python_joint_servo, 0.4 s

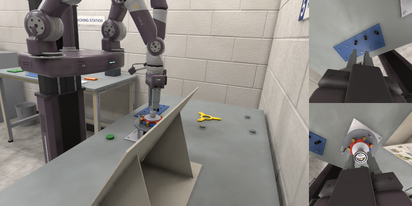R joints -28 36 27 87 0 29 -20, 429 9 146, 0 0 -100, 75 -66 0, 41. L joints 16 18 45 118 4 0 -49, 290 253 119, -1 0 -100, -49 -87 1, 24. Torso joints 798. Base. Camera 842 -679 409, -49 82 -31, 85 52 4
right.servo_j([-0.492, 0.635, 0.474, 1.517, -0.002, 0.509, -0.351])
right.gripper.move(0.041)
left.servo_j([0.272, 0.313, 0.780, 2.053, 0.069, 0.002, -0.854])
left.gripper.move(0.024)
torso.move(0.798)
base.move(0.000, 0.000, 0.000)

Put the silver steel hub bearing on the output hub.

right.servo_j([-0.490, 0.688, 0.492, 1.491, -0.002, 0.463, -0.352])
right.gripper.move(0.031)
left.servo_j([0.272, 0.334, 0.751, 2.072, 0.071, -0.008, -0.855])
